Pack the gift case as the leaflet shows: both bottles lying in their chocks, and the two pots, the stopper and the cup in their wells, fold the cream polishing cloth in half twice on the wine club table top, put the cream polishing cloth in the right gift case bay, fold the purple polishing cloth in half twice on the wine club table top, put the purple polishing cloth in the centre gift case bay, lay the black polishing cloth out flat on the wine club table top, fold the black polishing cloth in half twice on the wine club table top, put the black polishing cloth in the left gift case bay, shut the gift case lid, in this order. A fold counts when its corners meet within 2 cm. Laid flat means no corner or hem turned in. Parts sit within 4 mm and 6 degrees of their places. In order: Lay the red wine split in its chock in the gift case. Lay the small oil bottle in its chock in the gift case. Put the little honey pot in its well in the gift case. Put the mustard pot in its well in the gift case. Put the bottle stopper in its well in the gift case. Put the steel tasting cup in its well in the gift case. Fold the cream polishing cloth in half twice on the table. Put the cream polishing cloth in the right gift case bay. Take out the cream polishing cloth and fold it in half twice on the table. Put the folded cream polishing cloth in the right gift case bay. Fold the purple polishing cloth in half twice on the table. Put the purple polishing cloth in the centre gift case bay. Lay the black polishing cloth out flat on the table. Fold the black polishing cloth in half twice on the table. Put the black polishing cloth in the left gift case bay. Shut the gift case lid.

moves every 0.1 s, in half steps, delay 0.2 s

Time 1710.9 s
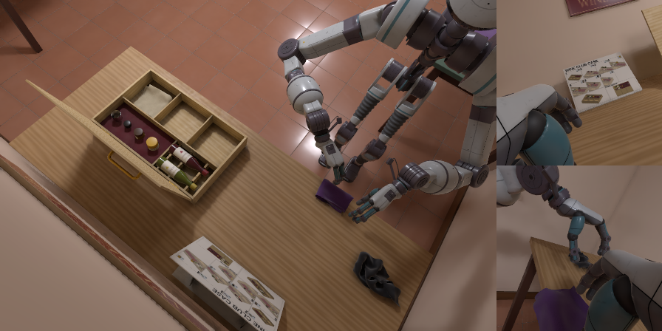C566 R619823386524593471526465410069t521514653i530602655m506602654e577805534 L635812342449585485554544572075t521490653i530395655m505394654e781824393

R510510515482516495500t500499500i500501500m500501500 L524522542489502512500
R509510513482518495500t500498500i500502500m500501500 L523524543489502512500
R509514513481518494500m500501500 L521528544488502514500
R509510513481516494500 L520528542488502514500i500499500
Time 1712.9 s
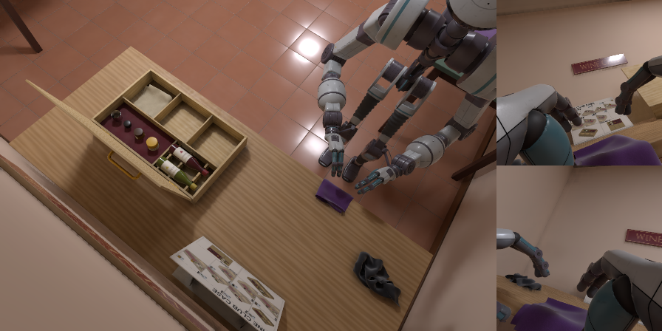C566 R626835393503557418476421444081t521508653i530608655m506609654e645838564 L651835375421550464533584544082t521493653i530391655m505391654e799840464

R506528491490512502500 L494528502495500503500
R507530493490512502500 L494528502495500503500t500501500i500498500
R509528491489510505500 L493526500495500503500
R506526491489510505500t500499500i500501500m500501500 L494528499495500503500
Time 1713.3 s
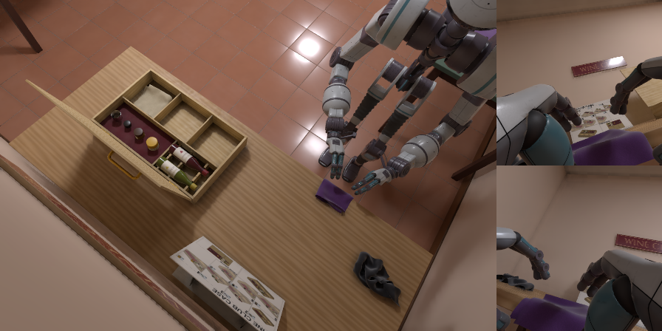C566 R627841391495550414473416453084t521506653i530610655m506610654e657841562 L650841375420546462531586541084t521494653i530390655m505390654e794841470

R505522494492508503500 L496522501
R505516497496506501500 L497514502500500503500
R503506498497504500500
L500502500500500500500
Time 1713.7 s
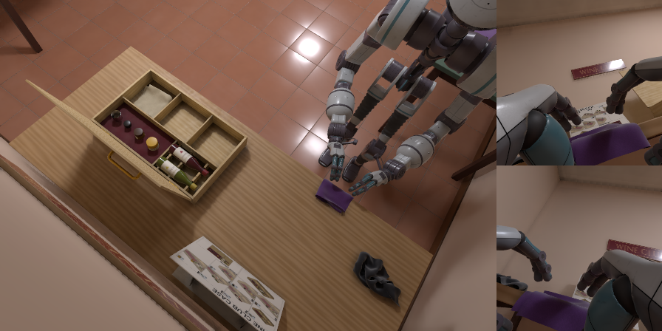C566 R628846390488544411472412461085t521505653i530611655m506611654e665842559 L649846375419543460529588538085t521494653i530389655m505389654e790842474

R500500500 L500500500
hold
hold
hold
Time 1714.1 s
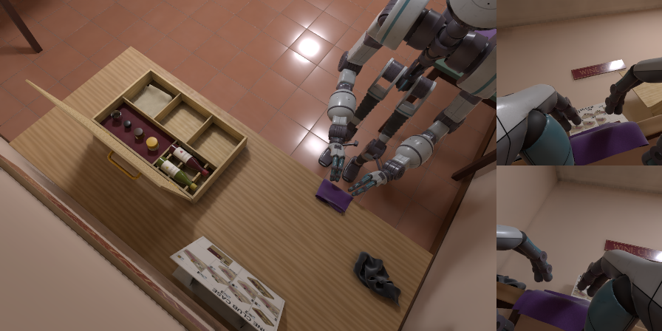C566 R629847390486543411472412462086t521505653i530611655m506611654e667842558 L648847375419543461528588537085t521494653i530389655m505389654e789842474

R499502498t500499500 L499500498t500501500m500499500
R497504495 L495502493
R493504493 L493502490
R490502490i500501500m500501500 L493504490t500502500i500499500m501499500
R490502490 L493504493
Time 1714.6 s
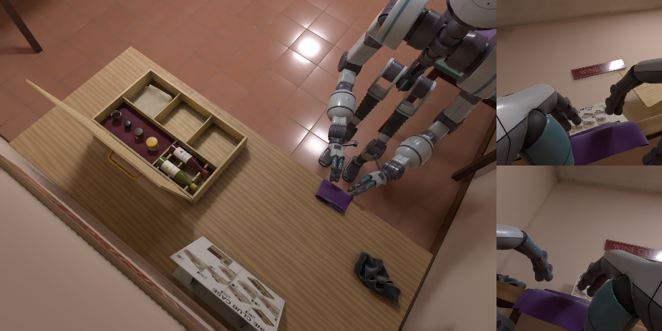C566 R628847389486543411472412462086t521505653i530611655m506611654e667843558 L648847375419543460528588537086t521495653i530389655m505389654e789842474

R493502490 L493504493
R494504492 L491502491
R493504490 L493502490
R491504491t500498500i500501500m500501500 L492502489i500499500m500499500
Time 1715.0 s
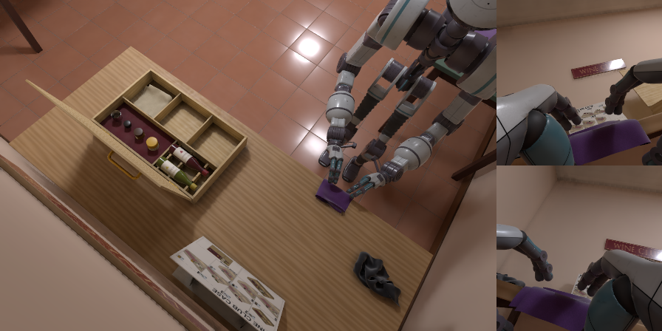C566 R627847387486543411472412462087t521505653i530612655m506612654e665843556 L646848373419543461528588538088t521496653i530388655m506388654e787843472

R491502491 L493502490
R491502491 L493502490
R493502490 L493502490
R494504492 L493502490
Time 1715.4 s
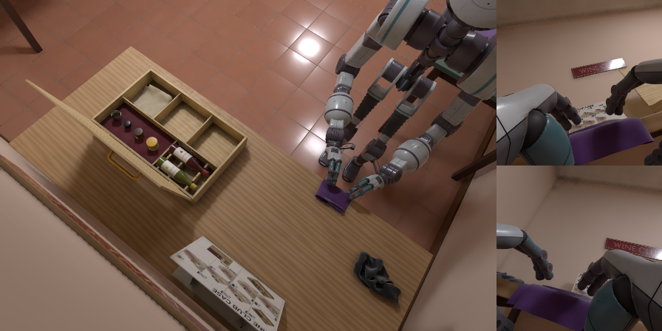C566 R625848385486543411472412462089t521503653i530613655m506613654e664844554 L645848371419543461528588537089t521496653i530387655m506387654e786844470

R494504492 L491500491
R493502493 L491500491
R491500491500498500500 L490500490
R491500491 L492502489
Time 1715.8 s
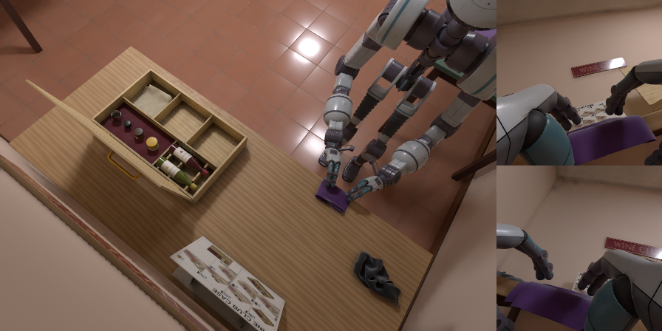C566 R624849383486543411472412462089t521503653i530613655m506613654e663844552 L643848369419543461528588537089t521496653i530387655m506387654e784844468

R492500489 L493502490
R493502490 L493502490
R493502490 L493500490e486504498
R494502492 L492500489e485504496
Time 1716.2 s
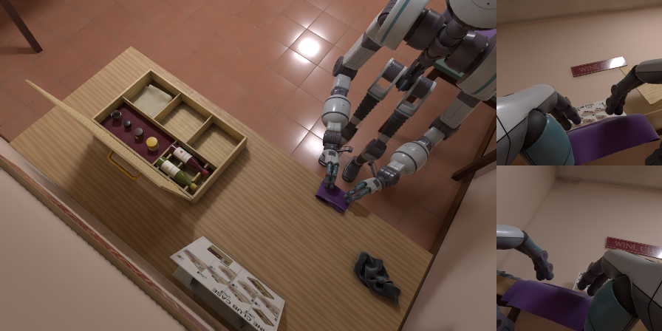C566 R622849381487543410472412462089t521503653i530613655m506613654e660844550 L641849367419543461528588538089t521496653i530387655m506387654e783845466

R493500490 L491500491e490502492
R493500490 L491500491
R493500490 L493500490
R494500492 L493500490
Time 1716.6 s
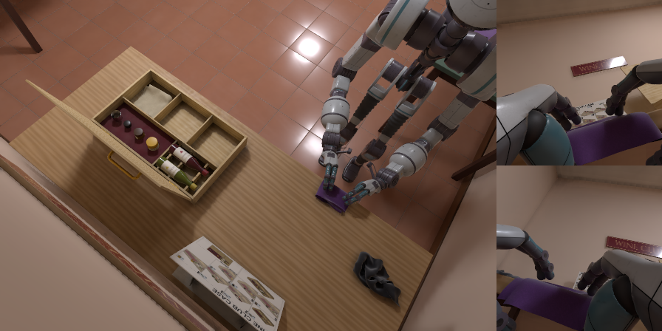C566 R620849379487543411472412462089t521503653i530613655m506613654e659845548 L640849365419543461528588537089t521496653i530387655m506387654e780845465

R493498493t500501500 L493498490
R493496493i500499500m500499500 L494496492t501499500m500501500
R497494495t501502500 L498494494i500499500
R499494498t501508500i500494500m500497500 L502494499t501492500i500503500m500503500
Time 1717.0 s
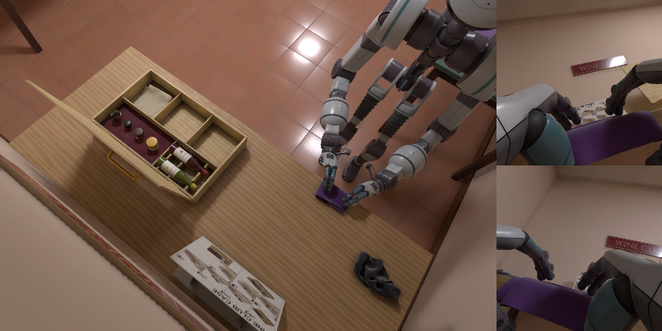C566 R619849378487543411472412462089t521503653i530613655m506613654e657845547 L638849363419543461528588538089t521496653i530387655m506387654e779846462

R502494503t500502500i500498500 L502492503t500498500i500501500
R503492505t500508500i500495500m500496500 L503492505t500497500i500503500m500504500
R506492508t501520499i500487500m500491500 L505494507i500503500
R506492508t500499500i500500499m500499500 L507494507t500495500i500502500m500501500
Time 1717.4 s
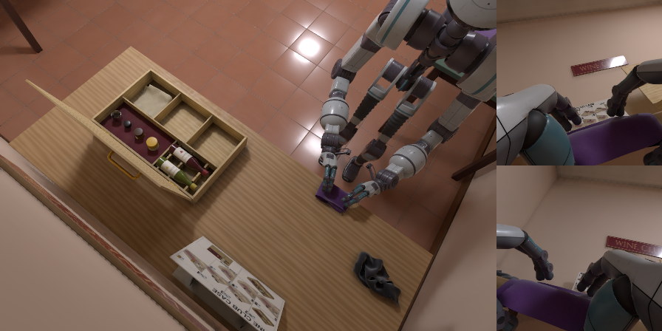C566 R619848378487543411472412462081t522508653i530609655m506610654e657845546 L638847363419543461528588537083t522492653i530389655m506390654e779846461

R507494510t500497500i500501500m500499500 L507494510t500499500i500499500m500502500
R506494508t499490500 L507494510t500499500i500502500
R506494508t500498499i500499500m500498500 L506496508t500499500i500503500m500503500
R506494508t500501500i500498500 L507496507
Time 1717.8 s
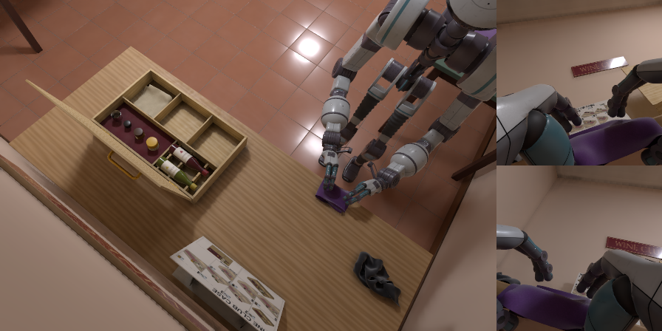C566 R620846379487543411472412462075t522512654i530606654m506607654e659845548 L640846364419543461528588538078t522490653i530390655m506392654e781845463

R507496510t500503500i500497500m500497500 L509496509t500497500i500503500m500504500
R507496510t500504500m500499500 L508496511i500503500
R506496508t500510500i500494500m500497500 L507494510t500496500i500504500m499504500
R506496508t500502500i500498500 L506494508
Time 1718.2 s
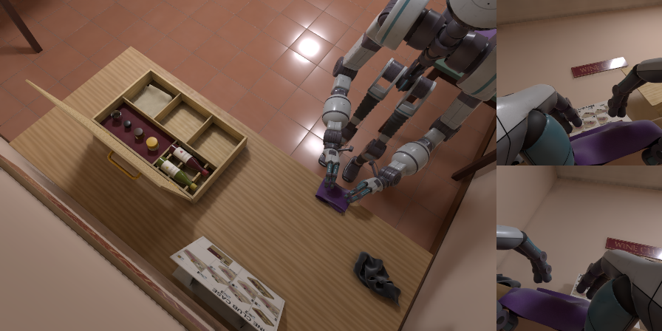C566 R622845381487543411472412462072t522512653i530604655m506604654e660845550 L641845366419543461528588538073t522488653i530394655m506396654e783845464

R506494508t500501500m500499500 L506496508t500496500i500504500m500503500
R506492508t500507500i500495500m500497500 L506496508t500499500i500501500m500501500
R505492507t499500500i500499500m500499500 L506494508t500489499i500507499m500504499
R506494505t500501500i500497500m500496500 L506492508t499500500i500501500m500501500
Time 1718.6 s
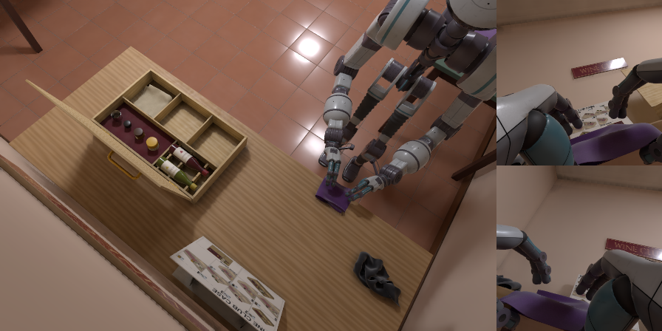C566 R623844383487543411472412462065t521516653i530601655m506602654e661844552 L643844368419543461528588538065t522485653i530398655m506399654e784844466

R506496505t499500500i500498500m500495500 L505494507t500498500i500504500m500504500
R506496505t500501500i500497500 L503494508t500498500i500503500m500501500
R505494507t501508500i500495500m500499500 L502494506t501488499i500509499m500504500
R503492505t501500500i500499500m500499500 L503492505t500499500i500502500m500502500
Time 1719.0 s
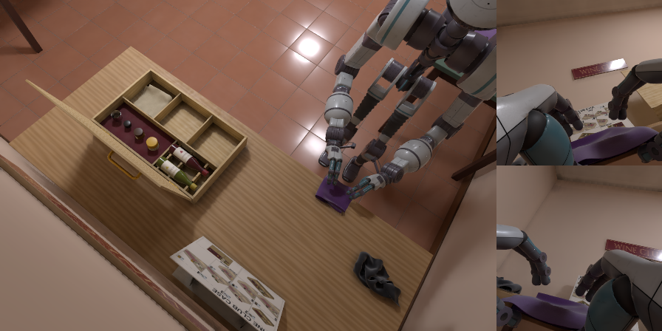C566 R624843384487543411472412462058t521519653i530597655m506598654e663844553 L644843369419543461528588538059t521481653i530402655m506402654e786844467

R502492503t500502500i500497500m500496500 L504492502t500499500i500503500m500504500
R502494503t500504500i500496500m500498500 L504494502t500498500i500502500m500501500
R502494503t501514498i500491499m500496499 L502494503t500487498i500509498m500503499
R502494503t500501500i500498500m500499500 L501494502t500499500i500502500m500502500
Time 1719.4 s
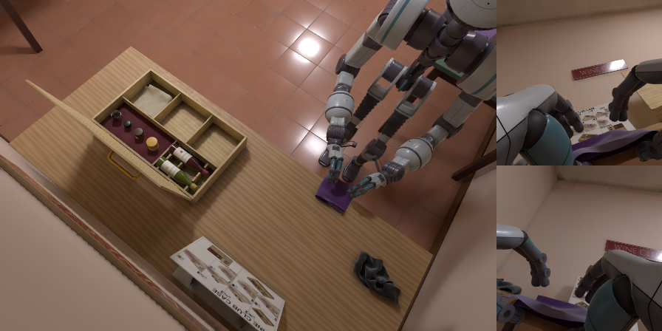C566 R625841385487543411472412462052t522522653i530594655m506595654e664844554 L644841370419543461528588538050t522477653i530407655m506406654e787844467

R501494502t499501500i500498500m500496500 L501494502t499500501i500501501m500504501
R501496502t499497501m500496501 L501494502
R501496502t500502500i500498500m500496500 Lt500499500i500502500m500504500
R501496502t500501500i500499500m499500500 L501496502t501493499i500505499
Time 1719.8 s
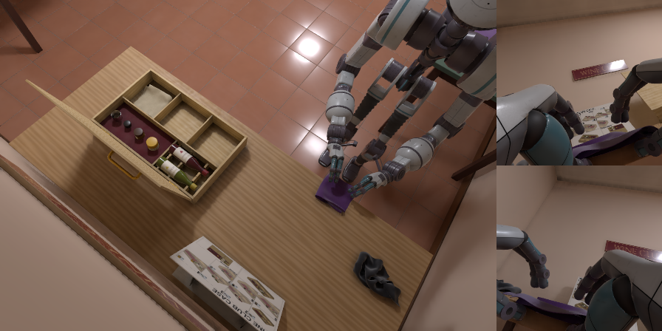C566 R625840386487543411472412462043t522527653i530589654m506592654e664844554 L645840371419543461528588538043t521473653i530411655m506409655e788843467

Rt501510498i500493499m500498499 Lt501487497i500509498m500504498
Rt499500500i501500500m500500501 Lt500501500i500499500m500500501
Rt500506499i500496499m500497500 L500500500t500499500i500501500m500502500
R500500500t499497501i500502501m500500501 Lt499506502i500497501m500501501
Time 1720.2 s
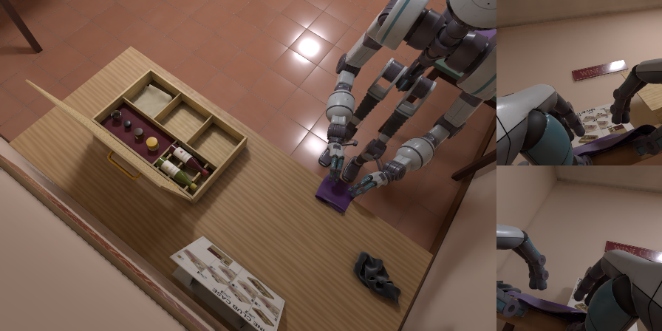C566 R625840386487543411472412462035t522532652i530585654m506589654e665843555 L645839371419543461528588538029t522464652i530417654m506413654e788843467

R500498500m500499500
Rm500499500
Lt500501500i500499500
hold
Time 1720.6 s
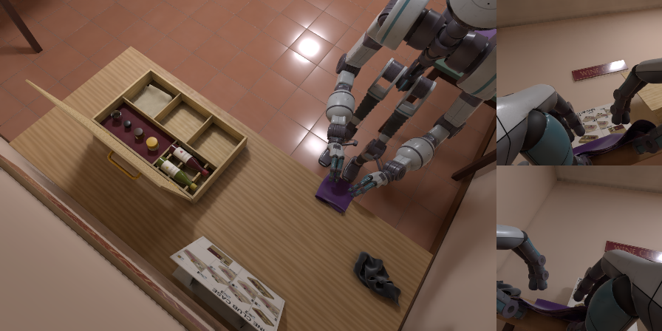C566 R625839386487543411472412462036t521531653i530586655m506588655e665843555 L645839371419543461528588538035t521470654i530415654m506414655e788843467

hold
R501502502t500501500i500498500
Rt500502500i500497500m500498500 L500500500501500502500
R501502502t500501500i500498500m500499500
R501504502t501505499i500496499m500498499
R502504503t500501500i500497500m500498500
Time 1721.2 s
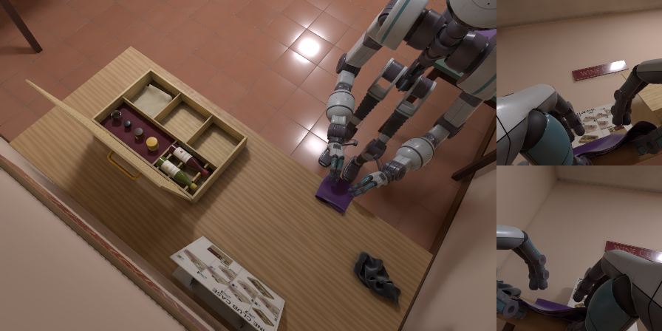C566 R625840386487543411472412462034t521531653i530584655m506586655e665843555 L645839371418542461527588538036t521470653i530414654m506414655e788843467

R502504503t500504500i500495500m500495500 Lt500499500i500501500m500501500
R501504502498502501500t500503500i500496500 L500502500
R501504502t500504500i500495500m500495500
R501504502t500504500m500495500 L501502502t500499500i500501500m500501500
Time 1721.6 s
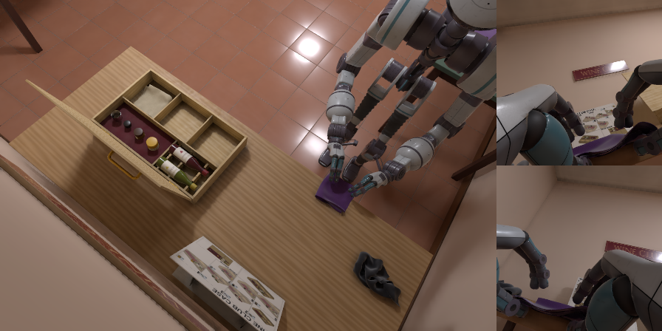C566 R626840387487543411472412462027t522534653i530580655m506582654e665843555 L645839371418542461527588538036t521470653i530414654m506414655e788843468

R501504502i500496500m500495500 Lt500498500m500502500
R503504500t500504500i500497500m500495500 Lt500497500m500501500
R503504500t500504500i500496500m500495500 L498502501t500494499i500503500m500502500
R504504502t500504500i500497500m500496500 L501502502t500499500i500502500
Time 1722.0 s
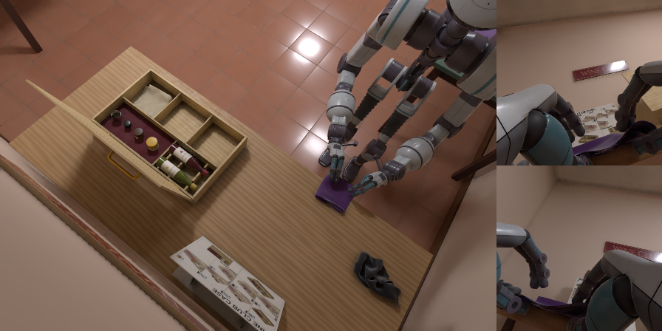C566 R626841387486542410472411463017t522538653i530575655m506577655e666843555 L645840371418542461527588538033t521468653i530415654m506416655e788843468

R502504503t500504500i500496500m500495500 L501502502t500497500
R500504503t500505500i500493500m500495500 Lt500501500m500501500
R500504503t500506500m500494500 L500502500t500499500i500501500
Rt500506500i500492499m500494500 L500504500t500495499i500504499m500503499
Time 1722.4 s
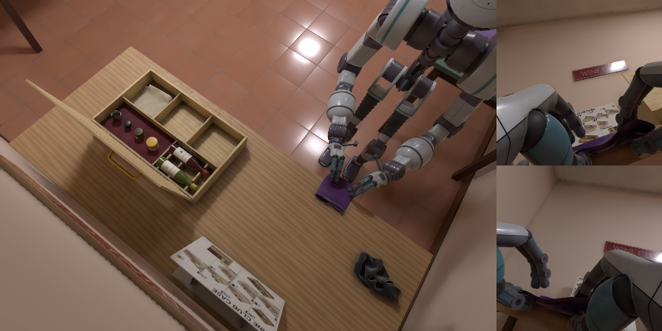C566 R627842387486542410472411463011t521541654i530573655m506572655e666843556 L645840372418542461527588538028t521465653i530417654m506417655e788843468

R500502500t500505500i500492499m500494500 L501504502t500497500i500502500m500503500
Rt500506500m500494500 L501504502i500504500m500504500
Rt500504499i500495499m500498499 L501504502t500498501m500504501
Rt501511497i499492497m500496498 L501504502i500504500m500504500
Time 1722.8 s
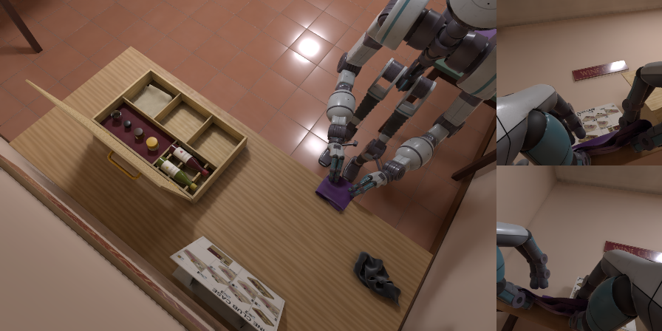C566 R627843388486542410472411463001t521544654i530567656m506565655e666843556 L645841372418542461527588538022t522462653i530420654m506420654e788843469

Rt501517495i499488496m500494497 L501504502t500499500i500501500m500501500
Rt501520494i499487495m501493497 L501504502t500494498i500503499m500502499
Rm501493497 L501502502t500496500i500501501m500503500
L501504502t500496500i500503500m500505500
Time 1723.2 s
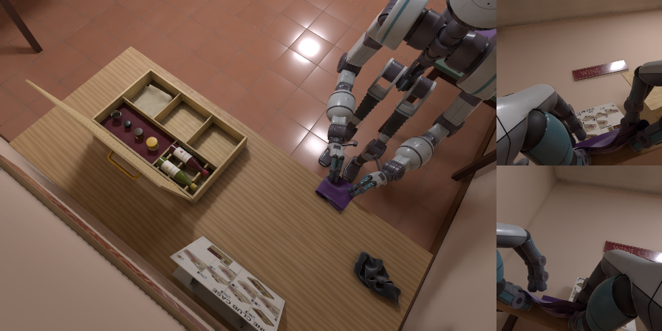C566 R627843388486542410472411463000t521543655i530564655m505564655e666843556 L645841372418542461527588538017t522461653i530423654m506424655e788843469

L501504502i500503501
L502504503t500496500i500505500m500505500
L502504503i500505500m500505500
Lt499496500i500506500m500505500
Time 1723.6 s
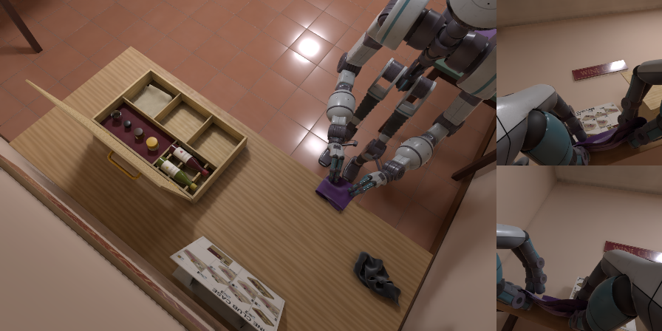C566 R627843388486542410472411463000t521545655i530566656m506564655e666843556 L646842372418542461527588538009t522456653i530426655m506428654e788843470

Lt499496500i500506500m500505500
Lt500496500i500506500m500505500
Lt500494499i500507499m500506499
Lt500497499i500507499m500503499
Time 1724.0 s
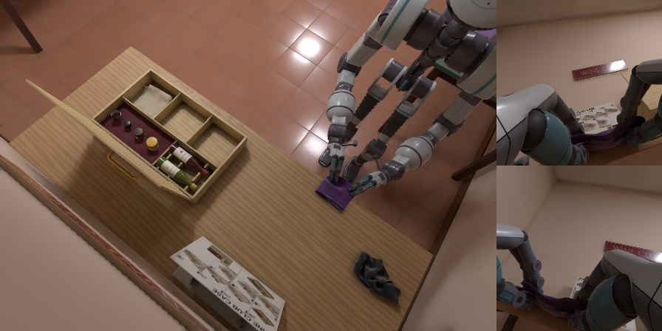C566 R627843388486542410472411463000t521545655i530566656m506564655e666843556 L646843373418542461527588538001t521454654i530431655m506433655e788843471

Lt500491497i500507497m500503498
Lt501486496i499510497m500505498
Lt501482495i499510496m500506498
Li499511496m501506497
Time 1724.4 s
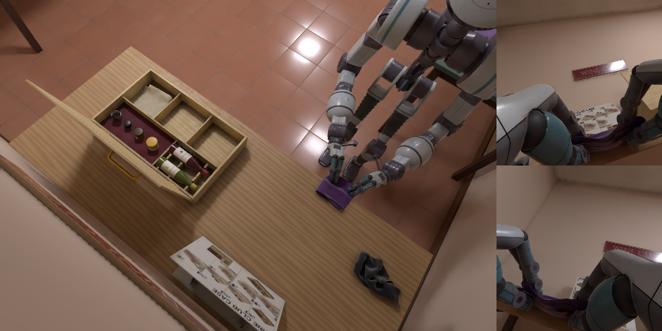C566 R627843388486542410472411463000t521545655i530566656m506564655e666843556 L646843373418542461527588538000t521455654i530434656m506435655e788843471

hold
Lm501506497
hold
hold
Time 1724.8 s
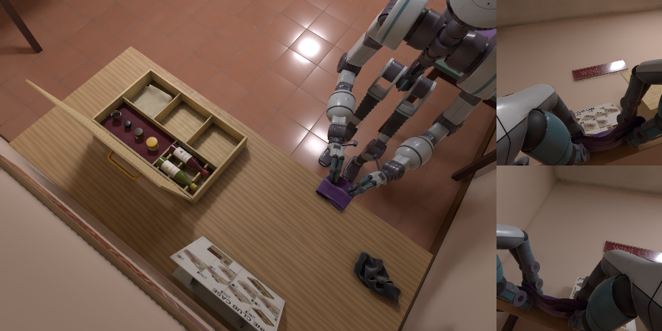C566 R627843388486542410472411463000t521545655i530566656m506564655e666843556 L646843373418542461527588538000t521453654i530433656m506435655e788843471

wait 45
R500496500503500498500 L499496498502500499500
R500490500505500497500 L499490498503502498500
R499486498507500495500 L498482497505502497500
R499484498508500494500 L499480496507500495500
R499480496508500494500 L499480498508500494500
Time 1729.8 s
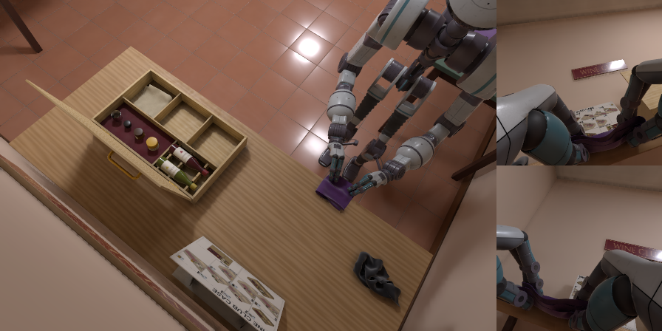C566 R626842388487544411471413461000t521545655i530566656m506564655e667843556 L646841373419544462529587539000t521453654i530433656m506435655e789843469

R498478497508500494500 L499482498507500493500
R497478495508500494500 L498480497507500493500
R497478495508498494500 L498480497508500494500
R495478493510498493500 L497476495510500493500
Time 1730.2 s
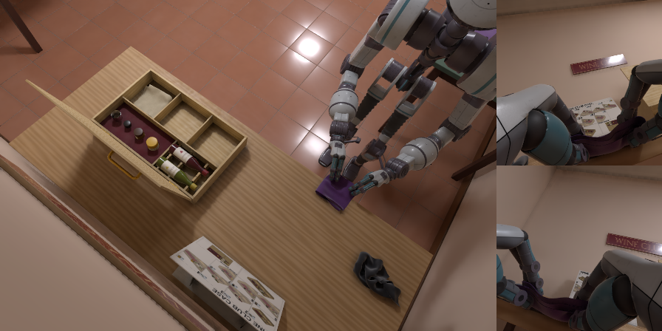C566 R626838387489550414467417456000t521545655i530566656m506564655e670844554 L645838372421549464532584543000t521453654i530433656m506435655e793842462

R493476493511500492500 L495476493513500491500
R493474490515502490500 L493472490515500490500
R495472489516500489500 L494472487515500490500
R495472489516500489500 L491470487514500488500e515480409
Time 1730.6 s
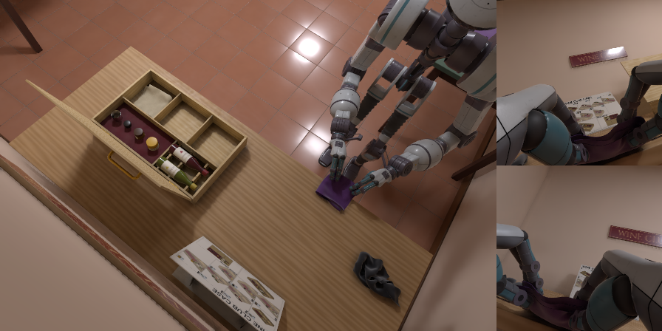C566 R625834386492557418463422450000t521545655i530566656m506564655e673845550 L645833371423556468537578550000t521453654i530433656m506435655e797840452

R490472490516500489500e505508455 L490470490515500487500e512476406
R489470488516500489500e493508456 L492472489515500487500e504476412
R488470489516500489500e481508455 L492472489516502489500e500478420
R489470488516500489500e469508456 L491472487516502489500e494478421
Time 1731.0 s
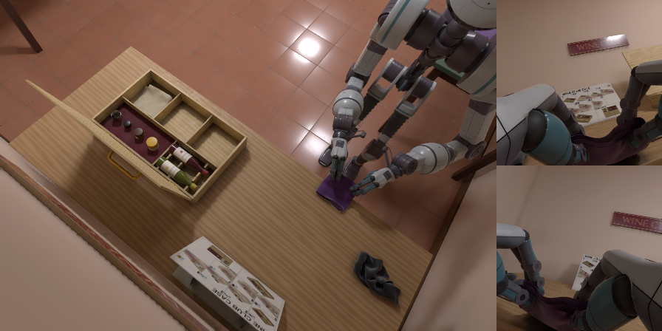C566 R624828384497566425457432441000t521545655i530566656m506564655e677846541 L643828369429565475543569558000t521453654i530433656m506435655e800837435

R491470487516500489500e451506458 L491472487518500487500e488478423
R490470485518500487500e434504458 L491472484517500486500
R489470484518500487500e423502456 L490472485517500486500
R489470484518500487500e415498455 L490470485517500486500
